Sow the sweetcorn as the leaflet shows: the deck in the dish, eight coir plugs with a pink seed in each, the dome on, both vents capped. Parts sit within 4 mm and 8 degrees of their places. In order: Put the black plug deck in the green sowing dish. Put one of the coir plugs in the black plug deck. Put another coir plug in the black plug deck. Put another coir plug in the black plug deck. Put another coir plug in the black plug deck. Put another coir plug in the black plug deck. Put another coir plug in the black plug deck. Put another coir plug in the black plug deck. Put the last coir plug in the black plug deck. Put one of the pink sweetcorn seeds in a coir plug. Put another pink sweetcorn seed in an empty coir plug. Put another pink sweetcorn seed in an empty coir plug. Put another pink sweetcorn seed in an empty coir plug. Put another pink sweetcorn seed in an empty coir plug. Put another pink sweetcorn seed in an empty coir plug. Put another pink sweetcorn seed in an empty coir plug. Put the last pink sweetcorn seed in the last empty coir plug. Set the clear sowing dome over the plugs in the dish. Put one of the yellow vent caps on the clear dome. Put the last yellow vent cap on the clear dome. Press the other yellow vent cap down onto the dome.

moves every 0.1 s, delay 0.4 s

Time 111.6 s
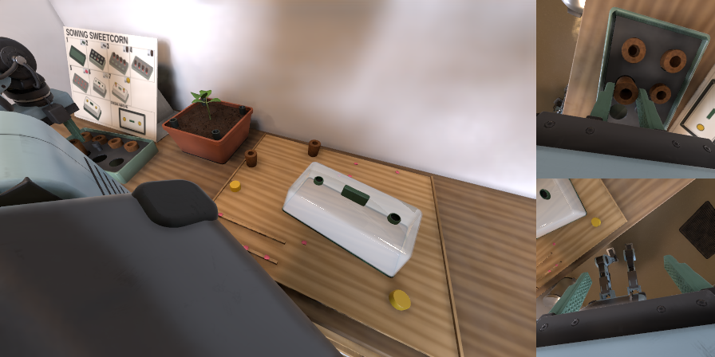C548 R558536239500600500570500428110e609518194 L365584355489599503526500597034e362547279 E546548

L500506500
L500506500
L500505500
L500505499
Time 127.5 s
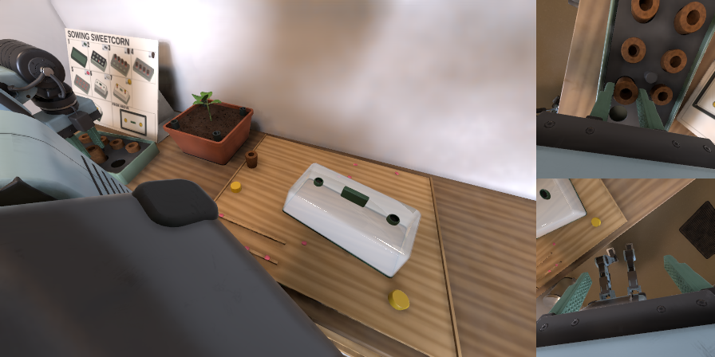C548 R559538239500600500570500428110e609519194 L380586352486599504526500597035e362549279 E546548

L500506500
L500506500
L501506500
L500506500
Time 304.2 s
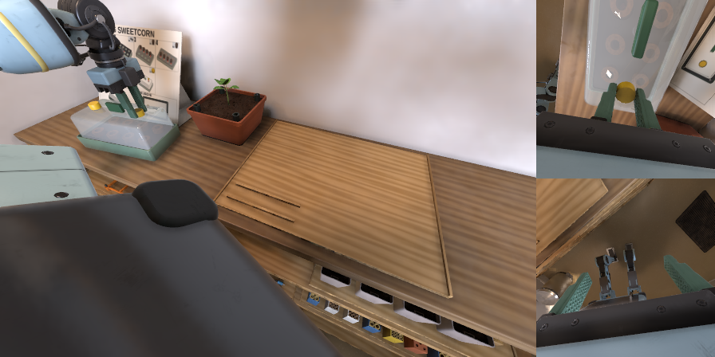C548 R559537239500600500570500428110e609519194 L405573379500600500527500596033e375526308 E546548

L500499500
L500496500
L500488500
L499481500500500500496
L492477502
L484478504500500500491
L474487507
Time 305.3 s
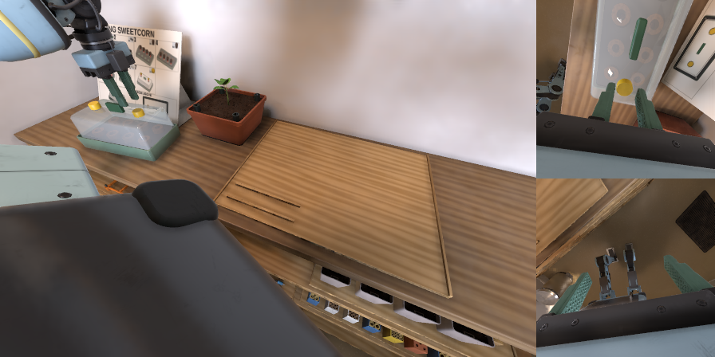C548 R559537239500600500570500428110e609519194 L401563380500600500527500596030e376525309 E546548

L463500510500500501495
L464501510
L468502509500500501495
L477507507
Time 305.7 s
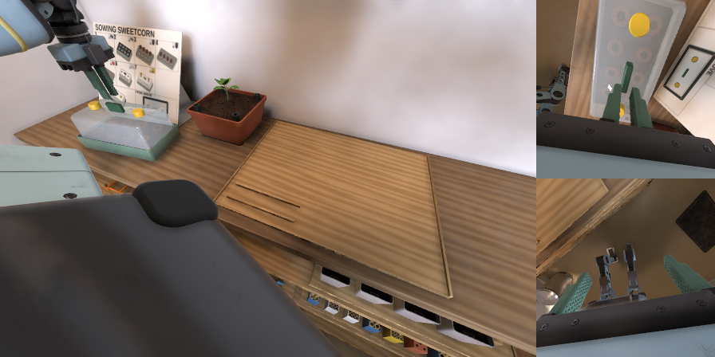C548 R559537239500600500570500428110e609519194 L386562384501600500527500596012e377525309 E546548

L486512504
L493512502
L497509501
hold
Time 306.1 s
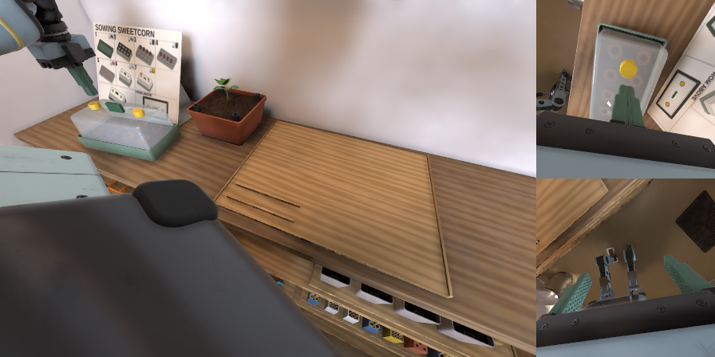C548 R559537239500600500570500428110e609519194 L371563388500600500527500596000e379526314 E546548

hold
hold
L500502500
L500504500
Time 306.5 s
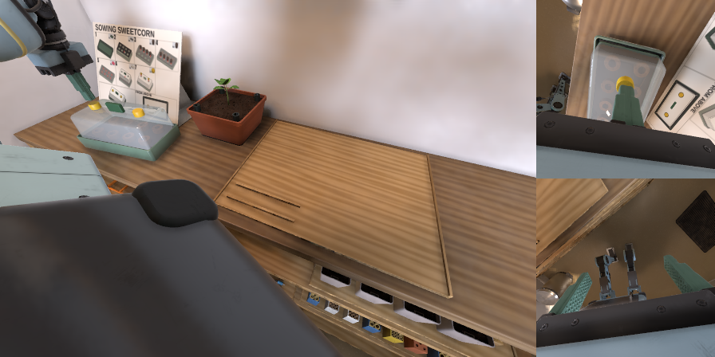C548 R559537239500600500570500428110e609519194 L367567389500600500527500596000e380527315 E546548

L500506500
L500507500
L500507500
L500507500
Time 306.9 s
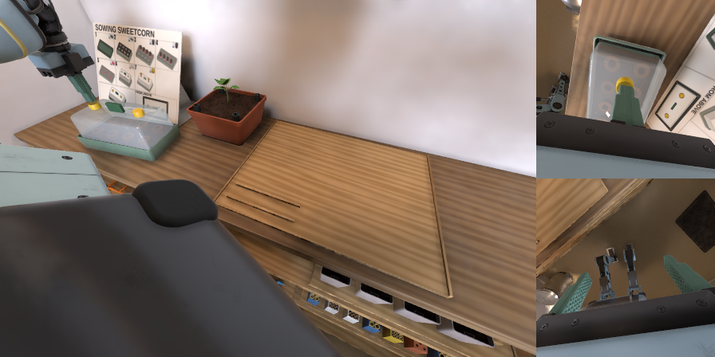C548 R559537239500600500570500428110e609519194 L367568389500600500527500596000e380527315 E546548

L500508500
hold
hold
hold
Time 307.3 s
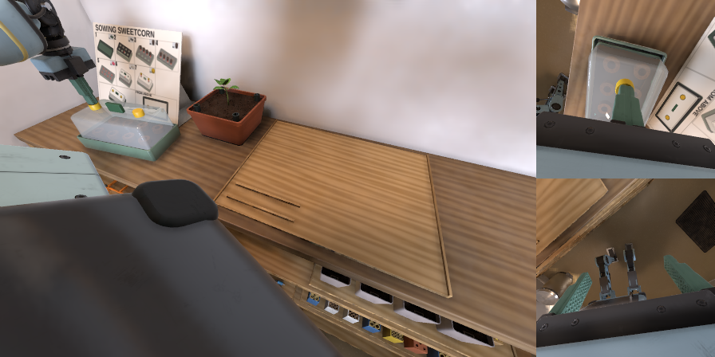C548 R559537239500600500570500428110e609519194 L367570389500600500526500596000e379527314 E546548

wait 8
L500504500
L500500500
L500492501
L501482500500500500514
L504474498500500500507
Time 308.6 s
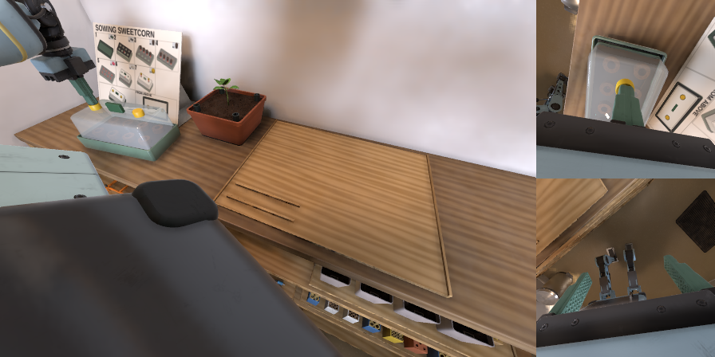C548 R559537239500600500570500428110e609519194 L367570389500600501526499596000e379527314 E546548

L508471497500501500511e504487500
L519477492500503500500
L530485485500505500516e491481481
L536491481500506499500
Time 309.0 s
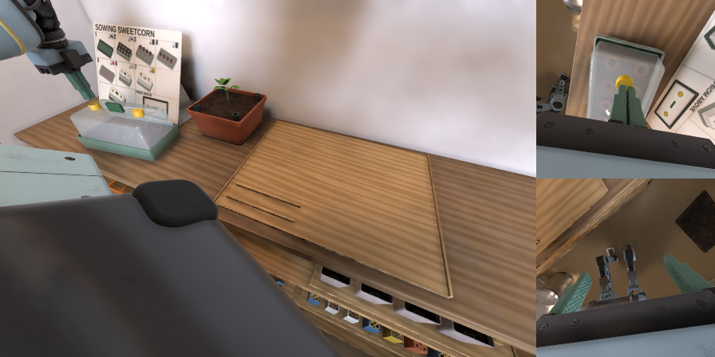C548 R559537239500600500570500428110e609519194 L368565389500600500527500596008e380526314 E546548

L538494480500506499509
L539496480500506499500
L539497480499506500509
L538498479499506500500
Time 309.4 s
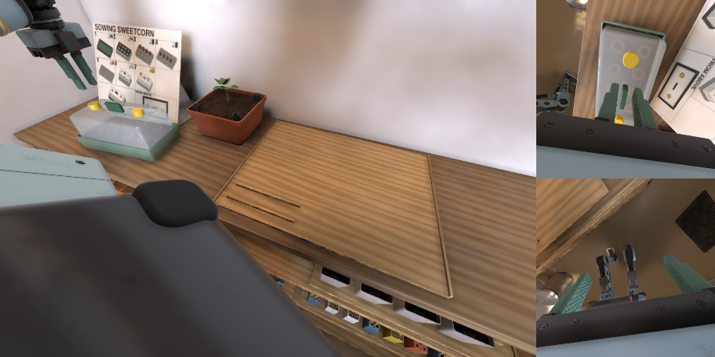C548 R559537239500600500570500428110e609519194 L377556385499600500532500595022e379520311 E546548

L537498479500506499510
L538497479500507499500
L538495480500507499509e501488494
L538496480499506499500
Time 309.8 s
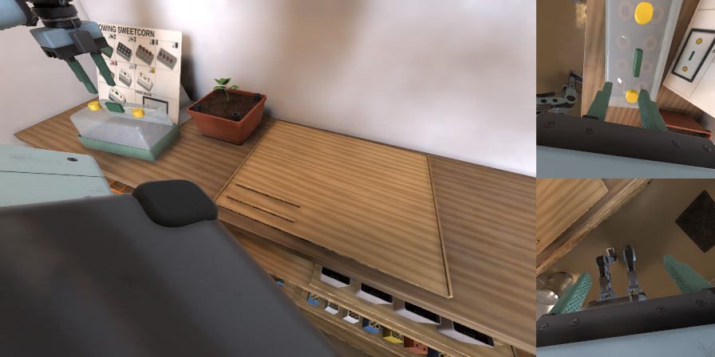C548 R559537239500600500570500428110e609519194 L394554376499600500540501592040e376516303 E546548

L538497479499506499509
L538497479500506499500
L539496479500506500509
L539496479500506500500
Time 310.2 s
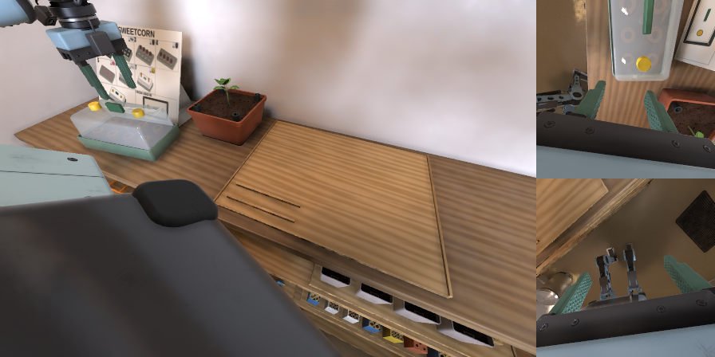C548 R559537239500600500570500428110e609519194 L410553367499600500549500587059e375513300 E546548

L539496479499506499510
L539497479499507499500
L538498480500507500509
L537498481500506500500e512495514
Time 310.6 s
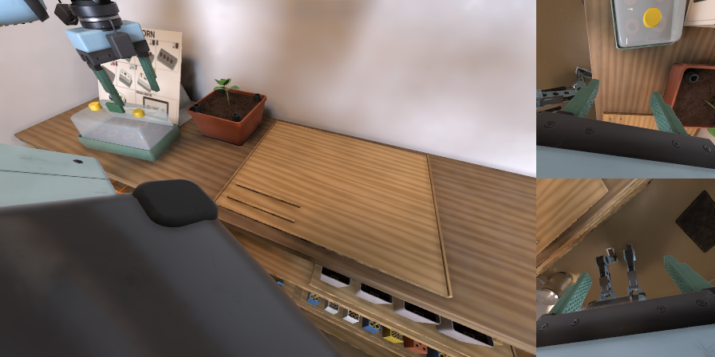C548 R559537239500600500570500428110e609519194 L426551358499600500556500583078e376511301 E546548

L536497481500506499507e515483508
L534497483499505499500
L531496485499505499505e516485508
L525497488500504499500
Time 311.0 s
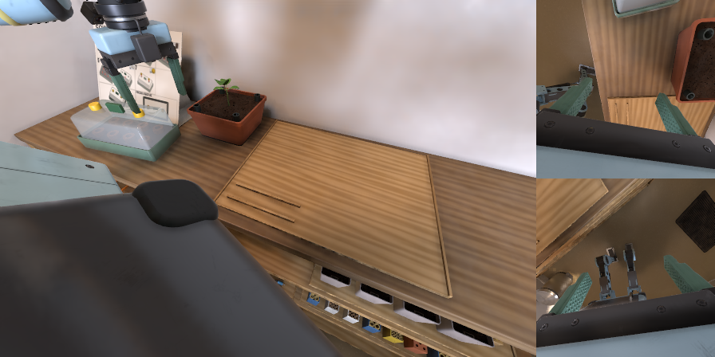C548 R559537239500600500570500428110e609519194 L443550349499600501564500576097e379512307 E546548

L520498490500503499500
L514498493500502499500
L508498496500502500500
L504499498
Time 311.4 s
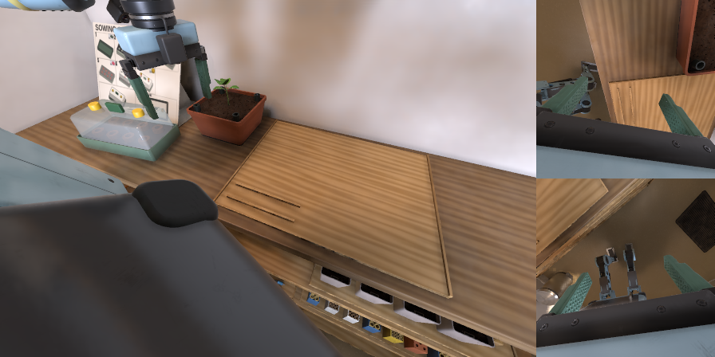C548 R559537239500600500570500428110e609518194 L457548342499600500570500571109e386504311 E546548

hold
hold
hold
hold
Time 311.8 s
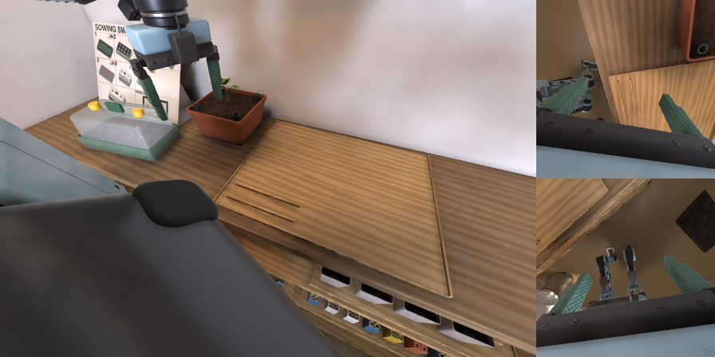C548 R559537239500600500570500428110e609519194 L462547339499600500572500569109e390500312 E546548

hold
hold
hold
hold
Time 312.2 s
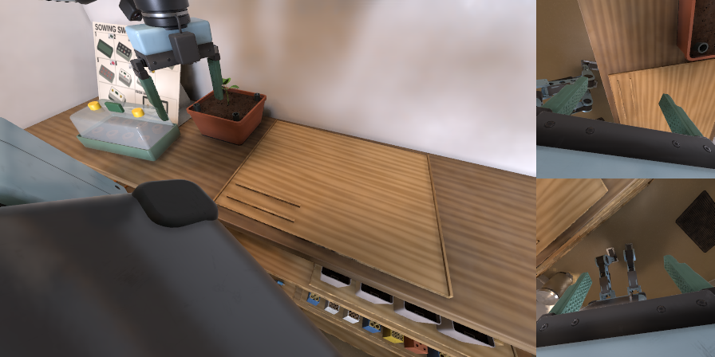C548 R559537239500600500570500428110e609519194 L462547339500600500572500569109e390500312 E546548

hold
hold
hold
hold
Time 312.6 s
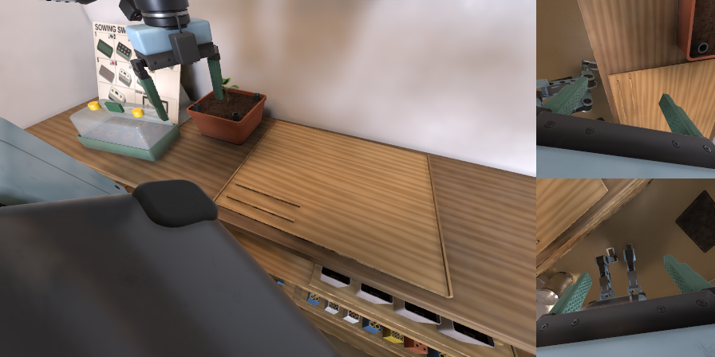C548 R559537239500600500570500428110e609519194 L462547339500600500572500569109e390500312 E546548

done
